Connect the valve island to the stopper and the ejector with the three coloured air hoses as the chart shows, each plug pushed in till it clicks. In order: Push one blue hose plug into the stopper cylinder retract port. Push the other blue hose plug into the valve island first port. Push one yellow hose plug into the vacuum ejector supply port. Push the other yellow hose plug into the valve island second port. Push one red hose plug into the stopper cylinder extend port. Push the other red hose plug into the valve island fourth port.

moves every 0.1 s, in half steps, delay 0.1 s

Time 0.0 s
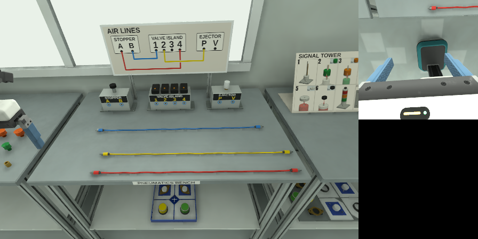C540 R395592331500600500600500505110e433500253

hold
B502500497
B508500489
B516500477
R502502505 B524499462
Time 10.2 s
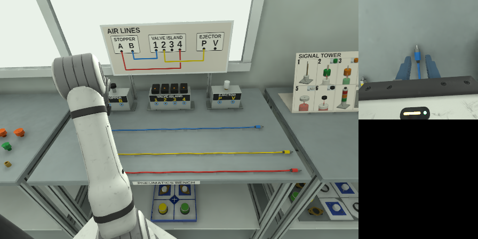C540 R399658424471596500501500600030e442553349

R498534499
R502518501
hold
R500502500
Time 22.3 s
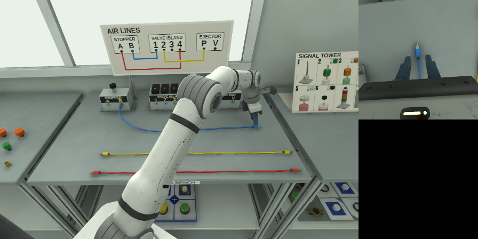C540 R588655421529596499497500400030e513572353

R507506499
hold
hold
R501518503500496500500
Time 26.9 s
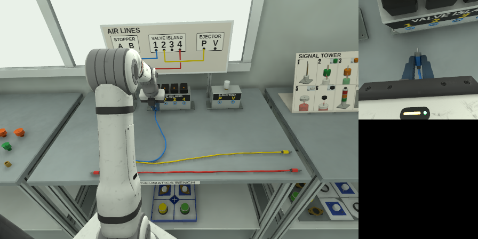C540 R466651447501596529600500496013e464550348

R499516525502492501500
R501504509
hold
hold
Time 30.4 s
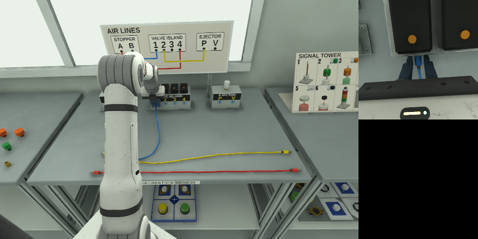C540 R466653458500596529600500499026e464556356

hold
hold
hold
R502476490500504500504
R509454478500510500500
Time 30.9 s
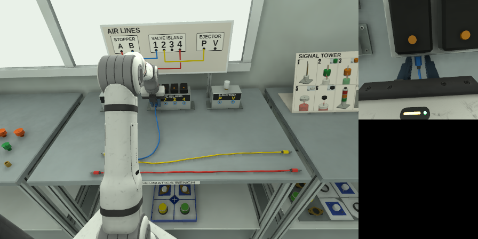C540 R466653458500596529600500499026e464555355

R532442463500518500500
R557452454500526500500
R583472449500530500500
R594490449500532500500
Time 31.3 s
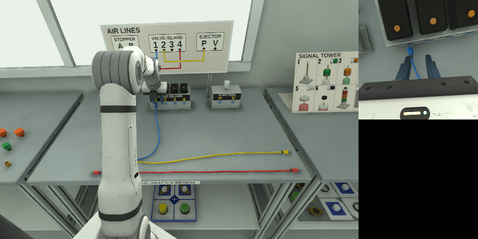C540 R474642450504595529599500484030e467548346

R601502452500532500500
R601504452498532499500
R600502449498532499500
R599502451500532500500
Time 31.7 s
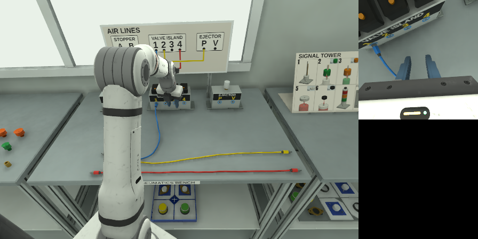C540 R495642439511596527592500462030e473545340

R600504449501532498500
R600504449499532497500
R600504449498532499500
R601502452500532500500
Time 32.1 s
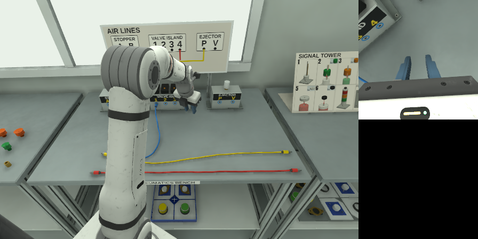C540 R516643428517596524581500442030e479544335

R602502450500532500500
R600504449500532500500
R600504449498532499500
R600504449499532497500
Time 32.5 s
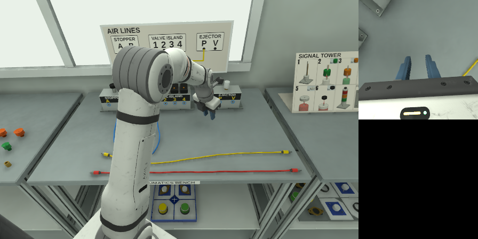C540 R537644418522596520565501424030e486545333

R599504451501532498500
R599502451500532500500
R600502449498530499500
R598502449498530499500
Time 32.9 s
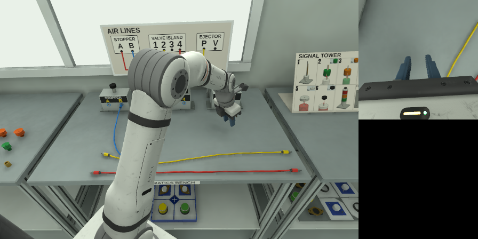C540 R558644407526596514546501411030e494547332

R598504449500532500500
R600504449501532498500
R597506451501532498500
R595506452500532500500
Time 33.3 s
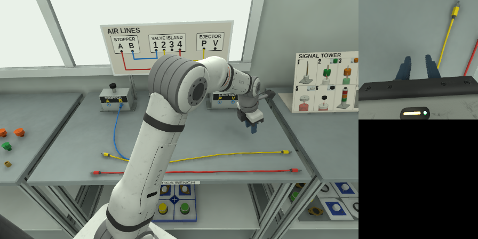C540 R578645396528596508525500403030e503550332

R592514453498530499500
R587522455498528499500
R579530458501524498500
R569534461501522498500
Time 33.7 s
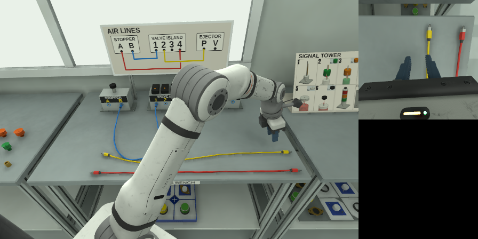C540 R597649387529596501504500400030e514557332

R555534470501518498500
R538530481498512499500
R520518488498506499500
hold
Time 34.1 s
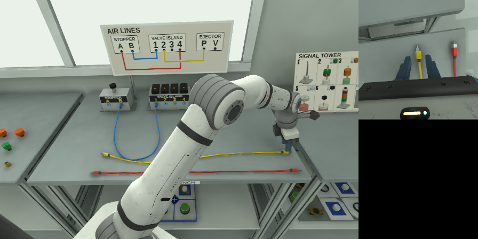C540 R607656381529596497493500400030e521562333

hold
hold
R501514503500494500500
R502530505500490500500
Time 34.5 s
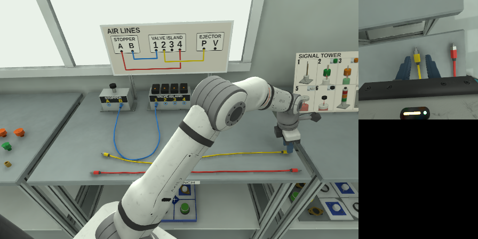C540 R608656381529596497493500400030e521562333

R502538505500492500500
R501534503
R500520500
hold
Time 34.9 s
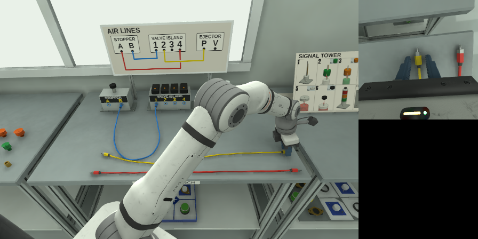C540 R608664381529596499497500400030e523565334

R500500500
hold
R500500500500498500470
hold
hold
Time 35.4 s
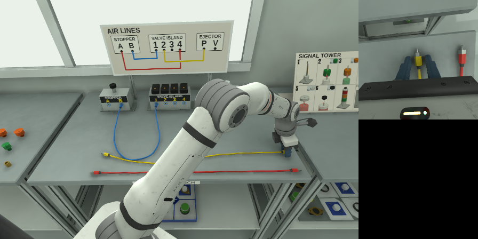C540 R608664381529596499498500400028e523565334

hold
hold
hold
hold
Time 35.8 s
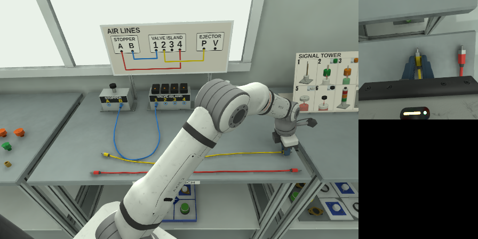C540 R608664381530596499498500400013e523565334

hold
R493480506502492501500
R486456514502484501500
R476436523500474500500
R470432531500468500500
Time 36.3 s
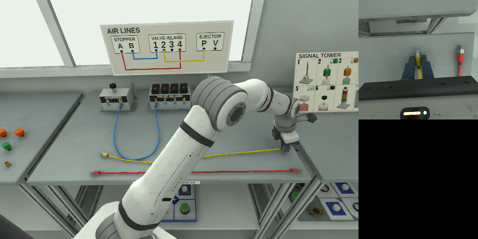C540 R605656384529596503509500400013e519561333

R463444539500464500500
R454460544500464500500
R448480548500462500500
R446490554500462500500
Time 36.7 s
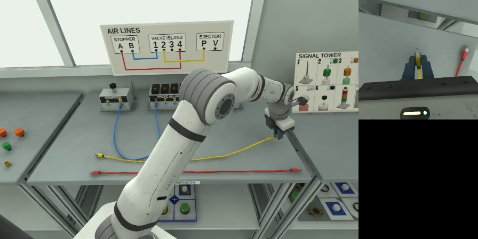C540 R596647393528595510535500406013e513556333

R444496553500462500500
R444496555500462500500
R444496555500464500500
R444496553500464500500
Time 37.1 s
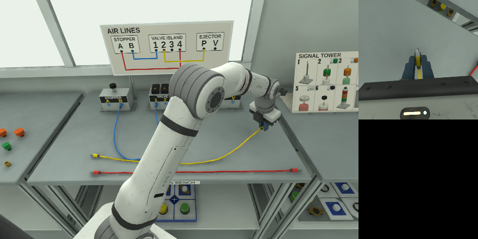C540 R585646405524595517559500419013e508555335

R442496554500462500500
R442496552499462502500
R442496552501462503500
R444496553502462501500
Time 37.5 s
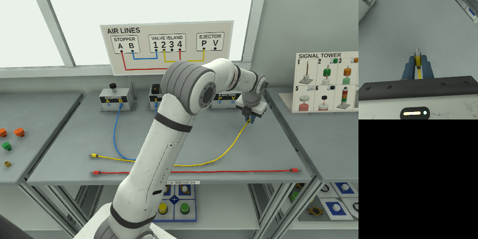C540 R573646416518596523579500438013e504555338

R442496552500464500500
R442496554500464500500
R444498555500462500500
R446498554500462500500
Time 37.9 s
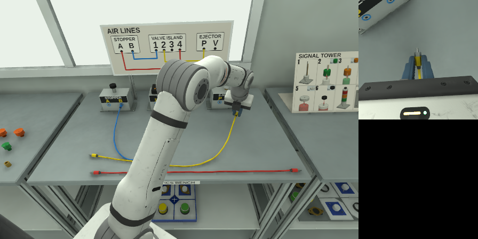C540 R561645428512596527592500462013e501555343

R450504555500464500500
R459510559502466501500
R468522563502468501500
R476528566500470500500
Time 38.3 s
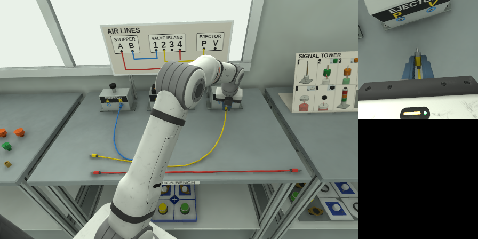C540 R552647440504595529599500486013e501560350

R486530557500476500500
R495526545500484500500
R499514523502492501500
R499504508
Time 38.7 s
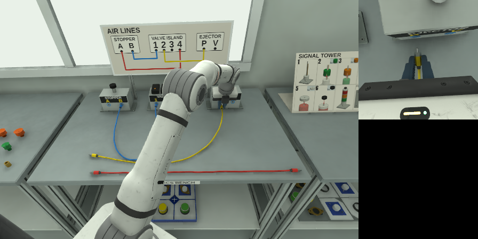C540 R550653450500596529600500499013e503568357

hold
hold
R500500500
R501500509
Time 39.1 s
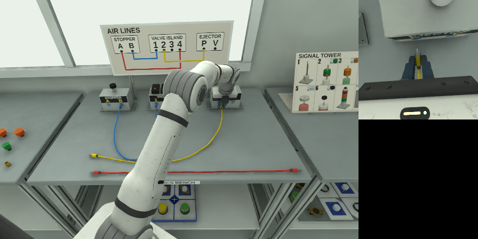C540 R550653450500595530600500499013e503568357

R500502517
R500504522
R499500519
R498498516
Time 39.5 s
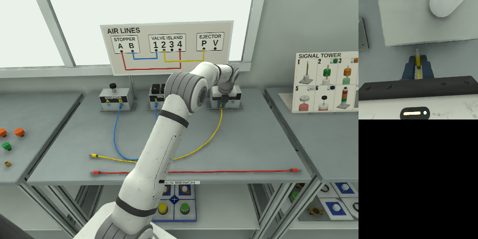C540 R551653454500595530600500499013e504571360

R499498514
R500498515
R501500518
R500500515
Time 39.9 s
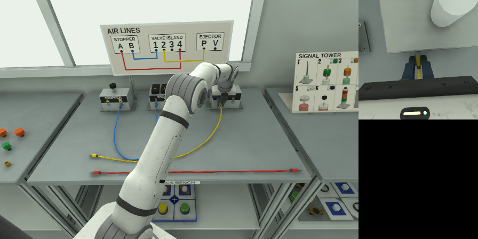C540 R550653455500596529600501499013e504573361

R500500515
R500500515
R501500518
R501500520
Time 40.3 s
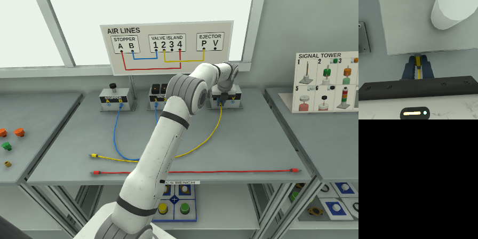C540 R550653456500596528600501499013e504574362

hold
hold
R501500503
R501500496
